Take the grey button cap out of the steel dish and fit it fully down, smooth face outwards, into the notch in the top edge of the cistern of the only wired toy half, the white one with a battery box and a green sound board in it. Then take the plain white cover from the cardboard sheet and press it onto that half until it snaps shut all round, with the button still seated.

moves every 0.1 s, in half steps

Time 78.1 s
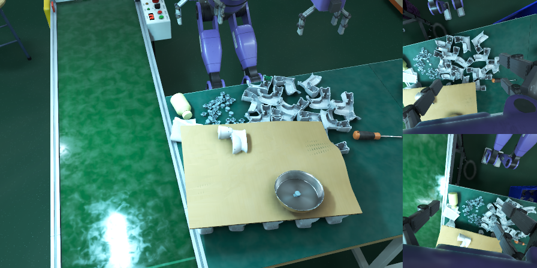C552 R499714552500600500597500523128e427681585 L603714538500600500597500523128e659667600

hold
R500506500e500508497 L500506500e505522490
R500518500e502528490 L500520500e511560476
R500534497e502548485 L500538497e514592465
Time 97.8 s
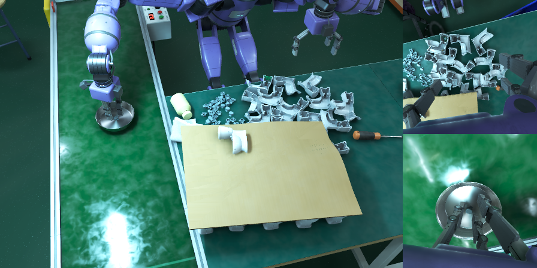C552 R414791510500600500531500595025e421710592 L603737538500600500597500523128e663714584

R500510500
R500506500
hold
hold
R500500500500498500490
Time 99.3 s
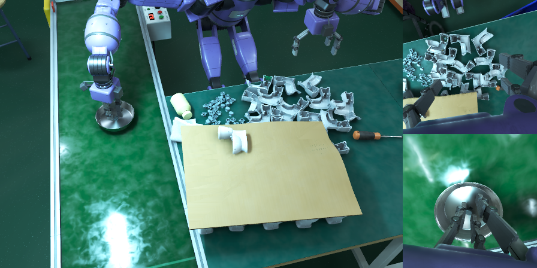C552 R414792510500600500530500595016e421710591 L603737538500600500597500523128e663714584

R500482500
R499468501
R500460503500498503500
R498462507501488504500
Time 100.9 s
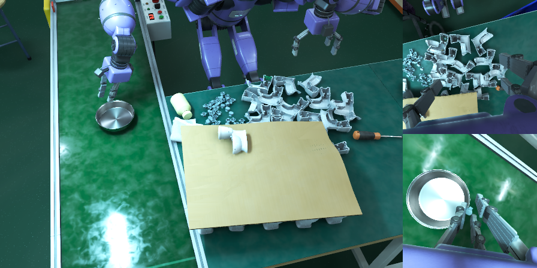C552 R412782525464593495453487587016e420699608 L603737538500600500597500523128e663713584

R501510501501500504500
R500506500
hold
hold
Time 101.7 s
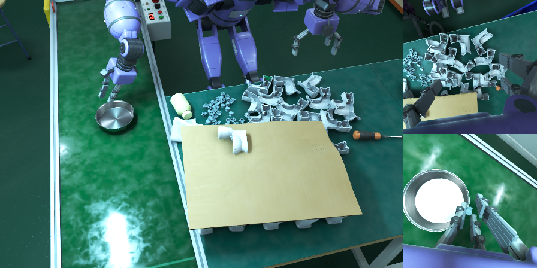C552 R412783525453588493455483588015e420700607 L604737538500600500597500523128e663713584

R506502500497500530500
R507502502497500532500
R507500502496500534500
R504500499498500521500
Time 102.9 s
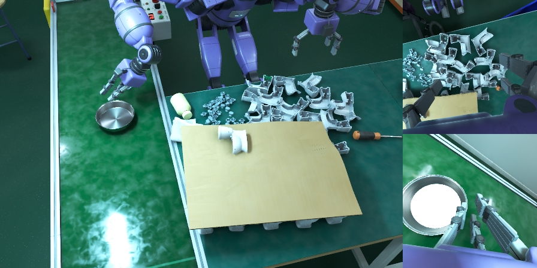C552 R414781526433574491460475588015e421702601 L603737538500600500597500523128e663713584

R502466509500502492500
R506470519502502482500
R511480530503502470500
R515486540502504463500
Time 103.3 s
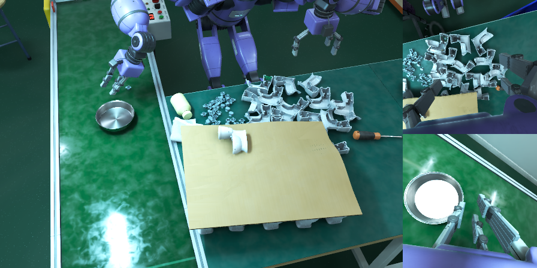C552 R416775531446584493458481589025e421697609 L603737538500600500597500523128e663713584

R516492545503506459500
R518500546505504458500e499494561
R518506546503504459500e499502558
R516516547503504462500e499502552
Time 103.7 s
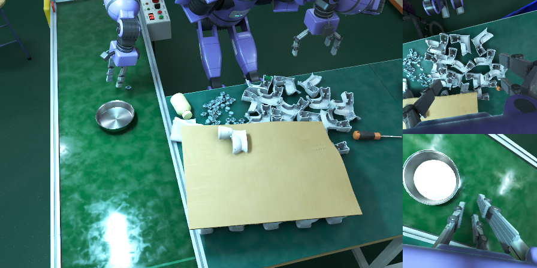C552 R419775541474596497457491590025e421695622 L603737538500600500597500523128e663714584

R518524549504504466500e501502545
R516528547503504470500e501504543
R515528543503504473500e500508538
R511520533502502479500
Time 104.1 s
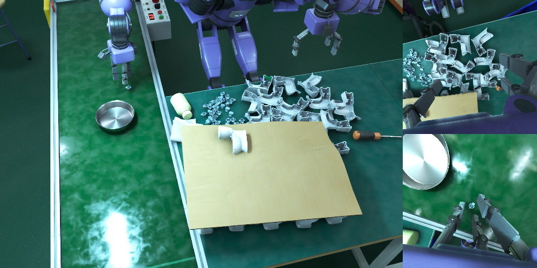C552 R423781551495600499458499591025e421696632 L603737538500600500597500523128e663713584

R508512520502502487500
R504506510502500493500
hold
hold
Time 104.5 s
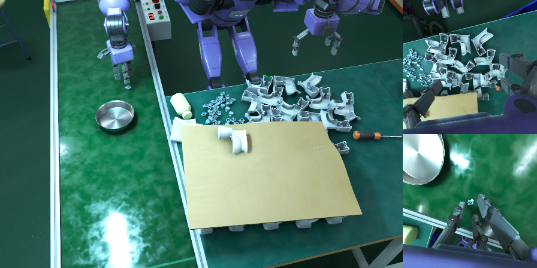C552 R424782553500600500458500591025e421697634 L603737538500600500597500523128e663713584

hold
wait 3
R497506500500504500500
R494512500500506500500
R490520498500508500500
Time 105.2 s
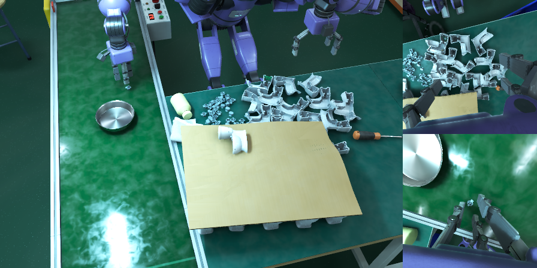C552 R423784553500600500460500592025e421697633 L603737538500600500597500523128e663713584

R487526498500512500500
R487528498500510500500
R490526498500508500500
R496522498
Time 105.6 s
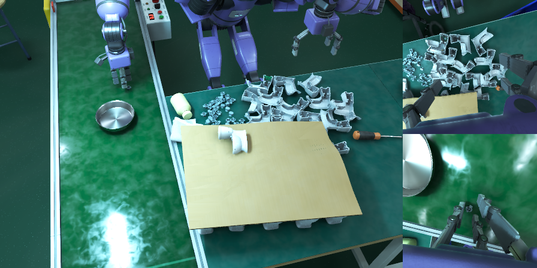C552 R421789552500600500467500594025e421697631 L603737538500600500597500523128e663713584

R500516500
R500510500
R500506500
hold
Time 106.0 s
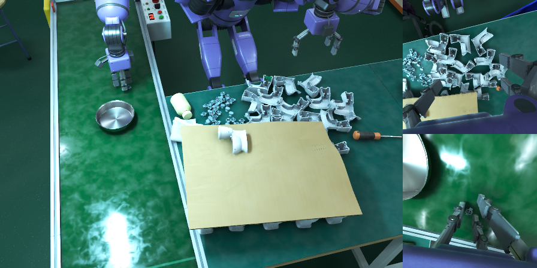C552 R420792552500600500468500595025e421697630 L603737538500600500597500523128e663713584

hold
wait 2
R500502500
hold
R500504500
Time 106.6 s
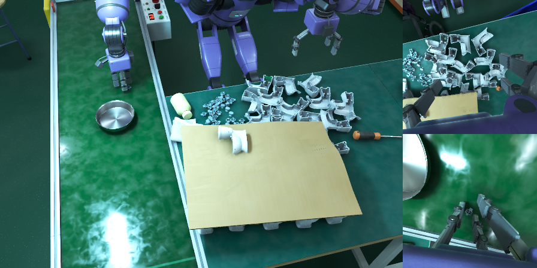C552 R420792552500600500468500595025e421697630 L603737538500600500597500523128e663713584

R500504500
R500504500
R500504500e499506501
Re499506501
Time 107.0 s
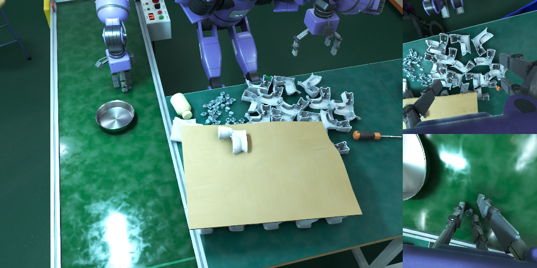C552 R421793552500600500468500595025e421698630 L603737538500600500597500523128e663714584

R500502500
R500504500
hold
R500504500
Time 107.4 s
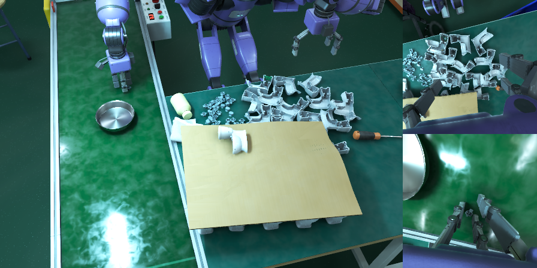C552 R421794552500600500468500595025e420698629 L603737538500600500597500523128e663714584

hold
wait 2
R501500501
R503502503
R506504503
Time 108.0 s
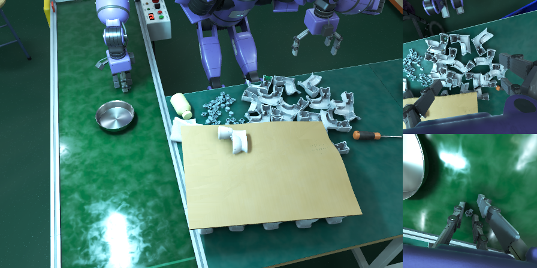C552 R421794552500600500468500595025e420698629 L603737538500600500597500523128e663714584

R507504505
R506506503
R503508503
R501508501
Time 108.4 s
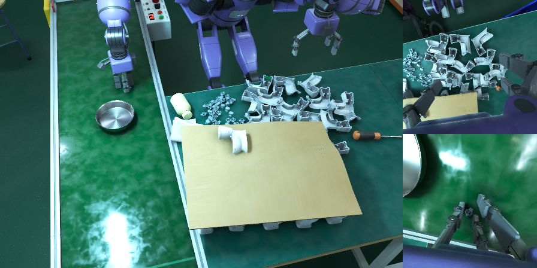C552 R422796553500600500468500595025e421698629 L603737538500600500597500523128e663714584

R500506500
hold
hold
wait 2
R500502500500500503500
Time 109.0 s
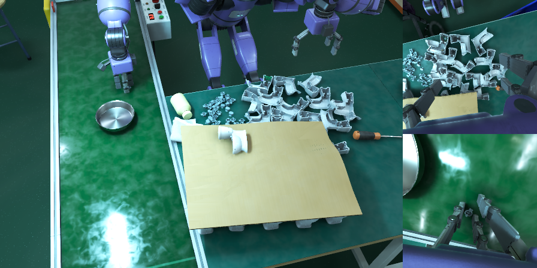C552 R422796553500600500468500595025e421698629 L603737538500600500597500523128e663714584

R500504500
R500506500500500500500
R500508500
R500500500
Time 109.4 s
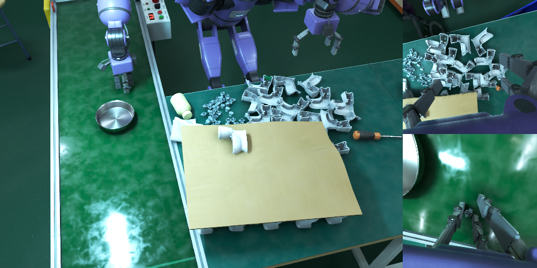C552 R422797553500600500468500595025e421698629 L604737538500600500597500523128e663714584

hold
hold
hold
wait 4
R500498497500498500500
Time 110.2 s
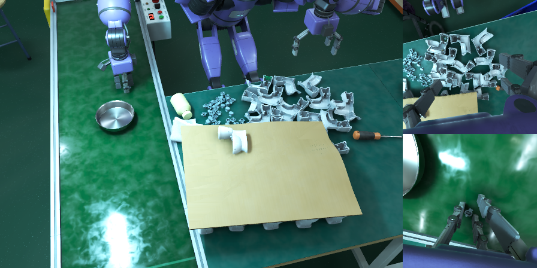C552 R422796553499600500467500595025e421697629 L603737538500600500597500523128e663714584

hold
R500498500
R500498500
R500498500499498499491
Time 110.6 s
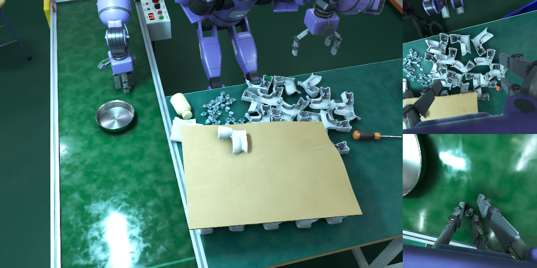C552 R422796553500600500467500594025e421697629 L603737538500600500597500523128e663714584

hold
R500500500500500500500
hold
hold
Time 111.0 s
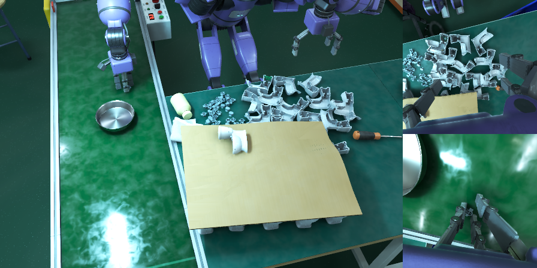C552 R422796553500600500466500594017e421697629 L603737538500600500597500523128e663714584

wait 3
R500492500
R500482500
R499468501
R499456501
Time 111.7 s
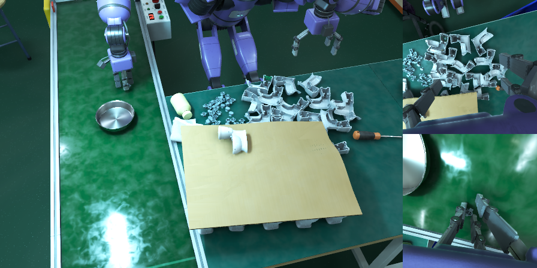C552 R422792553500600500466500594017e421697631 L603737538500600500597500523128e663714584

R500450500e505496517
R501454499e502500514
R500464500
R500478500
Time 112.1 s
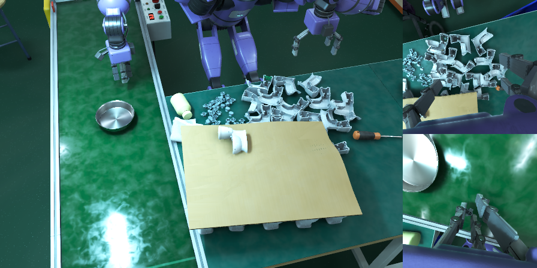C552 R422782553500600500466500594017e422696634 L603737538500600500597500523128e663714584

R500490500
hold
hold
hold
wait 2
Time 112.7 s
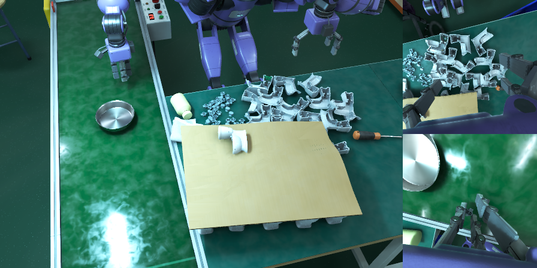C552 R422781553500600500466500594017e422695634 L603737538500600500597500523128e663714584

R498496491
R492494480
R486490464500500503500
R482488451500498506500
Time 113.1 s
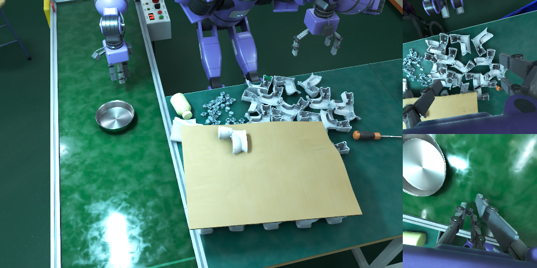C552 R420780549499600500466500594017e422696630 L603737538500600500597500523128e663714584

R481492441499492514500e491510449
R477500437499488523500e493512442
R475504434499486528500e496510439
R475506434499484531500e497512438
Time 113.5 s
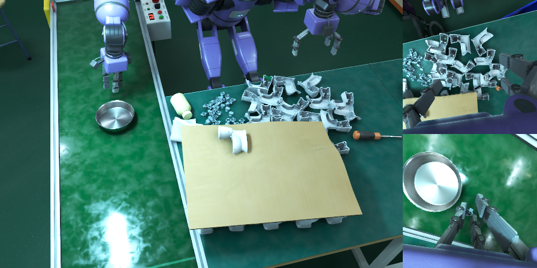C552 R415779533482598499458494591017e420698618 L603737538500600500597500523128e663714584

R480508442497486530500
R485512457497490524500
R491516476498494518500
R496516490497496514500
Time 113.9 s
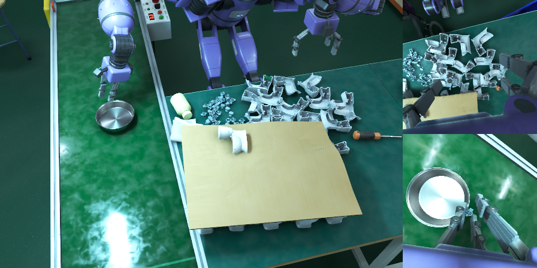C552 R412782525466594496454487588017e420700608 L603737538500600500597500523128e663714584

R500512497498498510500
R501510501500500506500
R500506500500500506500
R500502500498500507500
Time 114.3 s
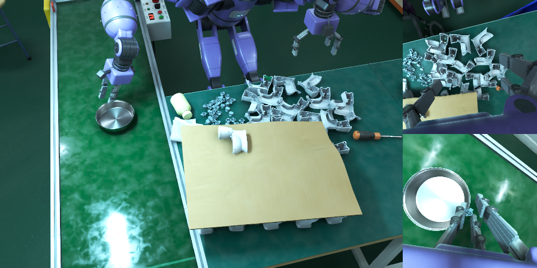C552 R412784525461592495454485588017e420700607 L603737538500600500597500523128e663714584

R503500500497500511500
R504500502498500515500
R504502502498500518500
R503500500498500518500
